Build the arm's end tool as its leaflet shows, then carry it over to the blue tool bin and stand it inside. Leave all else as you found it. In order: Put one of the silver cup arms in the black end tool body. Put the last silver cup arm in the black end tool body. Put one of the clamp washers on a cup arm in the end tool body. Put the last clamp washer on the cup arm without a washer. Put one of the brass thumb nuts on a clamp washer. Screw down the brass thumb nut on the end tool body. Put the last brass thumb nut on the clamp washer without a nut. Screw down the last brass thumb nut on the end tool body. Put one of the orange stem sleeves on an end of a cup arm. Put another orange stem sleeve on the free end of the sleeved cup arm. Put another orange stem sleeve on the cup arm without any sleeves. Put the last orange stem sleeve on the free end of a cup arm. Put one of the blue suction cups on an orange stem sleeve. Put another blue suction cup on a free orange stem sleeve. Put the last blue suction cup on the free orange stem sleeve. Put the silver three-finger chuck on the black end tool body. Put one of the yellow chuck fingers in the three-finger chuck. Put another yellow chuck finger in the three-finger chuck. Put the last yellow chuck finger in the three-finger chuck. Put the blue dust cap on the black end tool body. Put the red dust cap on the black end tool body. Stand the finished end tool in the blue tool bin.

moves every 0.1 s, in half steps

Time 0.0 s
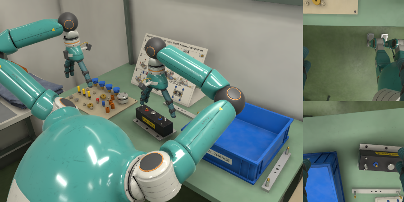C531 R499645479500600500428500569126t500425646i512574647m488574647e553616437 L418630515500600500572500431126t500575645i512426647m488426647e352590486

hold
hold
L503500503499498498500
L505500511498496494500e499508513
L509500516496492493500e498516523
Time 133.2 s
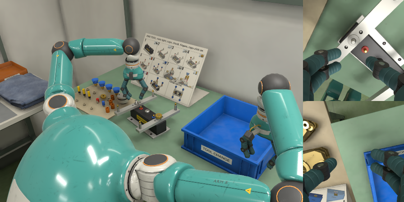C531 R572647408500600500439500579051t500466645i512534647m488534647e560612338 L471662532499600500599501487036t500527646i512474646m488474647e400610539

L442518561500432500500
L444520563500432500500
L446520562500432500500
L446520562501434502500
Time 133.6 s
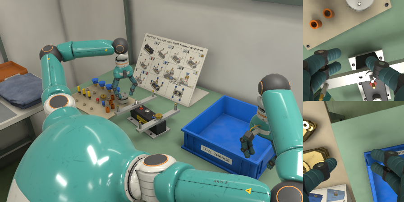C531 R572647408500600500439500579051t500466645i512534647m488534647e560612338 L459666545500600499592501538036t500527646i512474646m488474647e387612536

L444520563502434501500
L442522561502432499500
L442524561502432499500
L444526561500434500500
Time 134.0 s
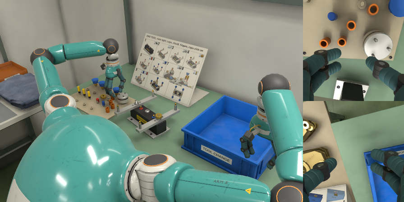C531 R572647408500600500439500579051t500466645i512534647m488534647e560612338 L448671557500600500566500575036t500527646i512474646m488474647e378615533

L443526559500434500500
L441524559502432499500
L443522559502432499500
L445518558500436500500
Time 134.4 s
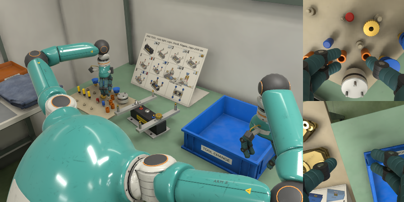C531 R572647408500600500439500579051t500466645i512534647m488534647e560612338 L434677572500600500515500599036t500527646i512474646m488474647e372616530

L450516555501442502500
L461518539502456501500
L473522524502472499500
L487520512500486500500
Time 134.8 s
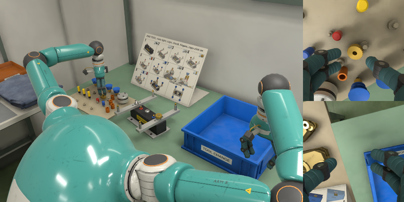C531 R572647408500600500439500579051t500466645i512534647m488534647e560612338 L426681579500600500486500599036t500527646i512474646m488474647e371617530

L497514503
L502508499
hold
L500500500
hold
L501500502
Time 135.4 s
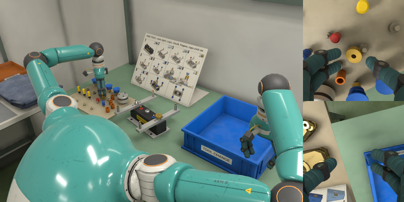C531 R572647408500600500439500579051t500466645i512534647m488534647e560612338 L426682580500600500485500599036t500527646i512474646m488474647e371617530

L503508503
L503518503
L501524502
L499526502
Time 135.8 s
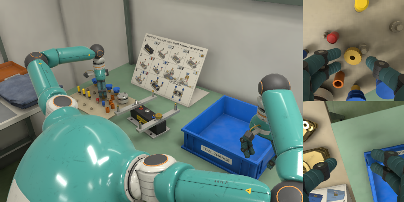C531 R572647408500600500439500579051t500466645i512534647m488534647e560612338 L426686580500600500485500599036t500527646i512474646m488474647e372618531

L500520500502500499500
L500512500
L500506500
hold
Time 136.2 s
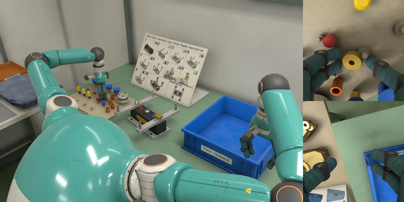C531 R572647408501600500439500579051t500466645i512534647m488534647e560612338 L426688580500600501485499599036t500527646i512474646m488474646e371618531

hold
Lt500498500i500501500m500500501
Lt500494500i500505500m500504500
Lm500505500
Lt500500499i500505500m500505500
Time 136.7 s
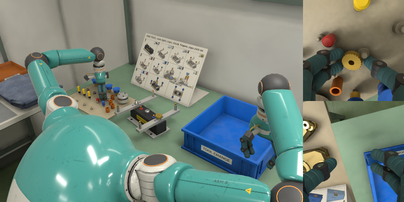C531 R572647408500600500439500579051t500466645i512534647m488534647e560612338 L426689581500600501485499599029t500524646i512478647m488478647e372618531

Lt500501499i500505500m500505500
Li500505500m500505500
Li500499500m500505500
Lt500499500i500501500m500501500
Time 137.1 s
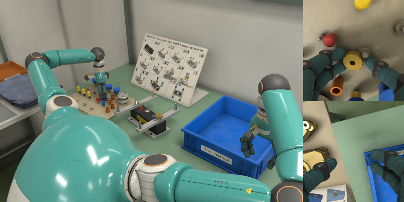C531 R572647408500600500439500579051t500466645i512534647m488534647e560612338 L427689580500600501485499599028t500526645i512480647m488482647e372618531

Lt500492498i500506498m500504498
Lt500487496i500510497m500509497
Lm500509497
L498498501t500489497i500509497m500509497
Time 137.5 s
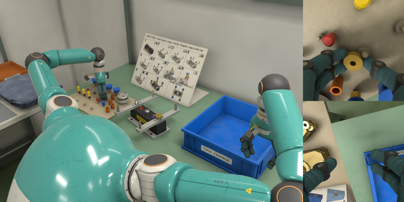C531 R572647408500600500439500579051t500466645i512534647m488534647e560612338 L427689580500600501485499599021t500522644i512483646m488483646e372618531

L498494501t500488496i500510496m500510496
L500484500i500511496
L502468501t500486495i500512496m500512496
L519458487500498500500
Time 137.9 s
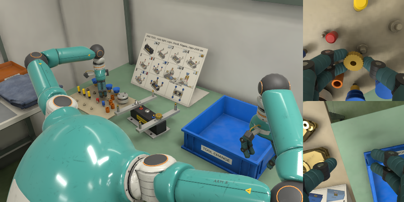C531 R572647408501600500439500579051t500466645i512534647m488534647e560612338 L427684580500600501485499599020t500521645i512483646m488484646e371618530

L545458461498496501500t500491497i500508498m500508498
L567458441498496501500t500490497
L576460428498494501500t500488496i500510497m500509497
L581460422498494501500t500486495i500511496m500511496
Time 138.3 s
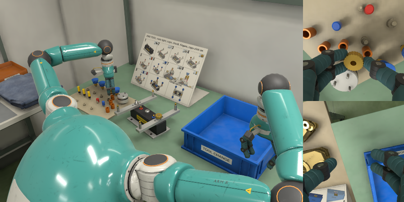C531 R572647408500600500439500579051t500466645i512534647m488534647e560612338 L442675567500600500481500598021t500522645i512483646m488484646e375616532

L580462421498494499500i500512496
L581464422498494499500m500511496e544488517
L583464422498492501500e555484518
L582464420498492501500
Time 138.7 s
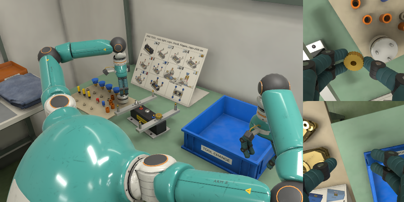C531 R572647408501600500439501579051t500466645i512534647m488534647e560612338 L459667550500600499475501597020t500521645i512484646m488484646e385614536

L580468419498494501500
L566474430498496499500
L551486449498496499500
L530500471
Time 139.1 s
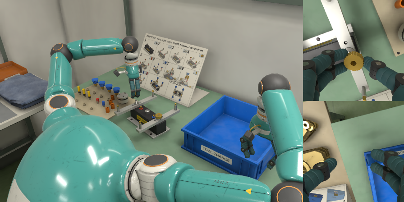C531 R572647408501600500439501579051t500466645i512534647m488534647e560612338 L473662536500600498472502596020t500521645i512484646m488484646e397612539

L511508489
L501508498
hold
hold
hold
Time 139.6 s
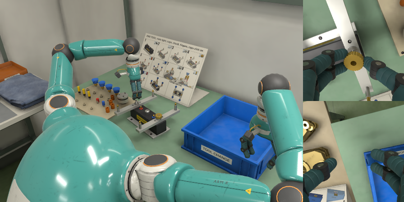C531 R572647408500600500439500579051t500466645i512534647m488534647e560612338 L473664535500600498472502596020t500521645i512484646m488484646e399613540

L500506500
L499512498502500499500
L501516498
L502516499
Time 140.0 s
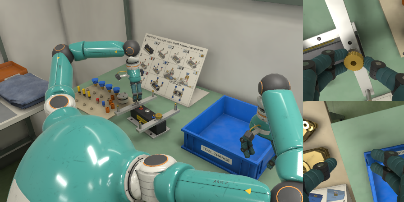C531 R572647408500600500439500579051t500466645i512534647m488534647e560612338 L473666535501600499472502596020t500521645i512484646m488484646e399613540

L502516499
L500514500
L501514502
L499508502
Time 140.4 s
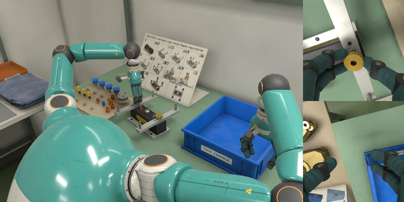C531 R572647408500600500439500579051t500466645i512534647m488534647e560612338 L474669535501600499472502596020t500521645i512484646m488484646e399614540

hold
hold
L499500502500524500500
L499500502500552500500
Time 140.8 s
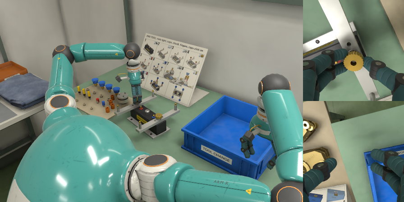C531 R572647408500600500439500579051t500466645i512534647m488534647e560612338 L474669535501600498485502599020t500521645i512484646m488484646e399614540

L499500502500576500500e500498500
L499500502500596500500
L499500504500606500500
L499502504500608500500
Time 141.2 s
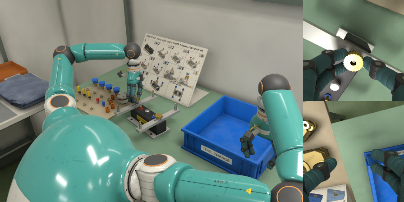C531 R572647408500600500439500579051t500466645i512534647m488534647e560612338 L474669535499600498553502585020t500521645i512483646m488484646e399615540

L501500502502608499500
L501500502502606499500e504502501
L501500504500606500500
L503500503500608500500
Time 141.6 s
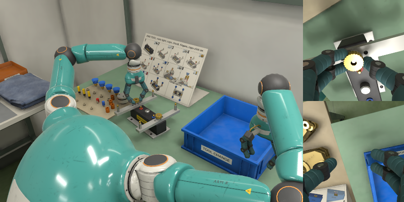C531 R572647408500600500439500579051t500466645i512534647m488534647e560612338 L474669535498600498598502522020t500521645i512483646m488484646e400617541

L503498503502608499500
L503498503501606498500e502498499
L502498501499606498500
L502498501500608500500
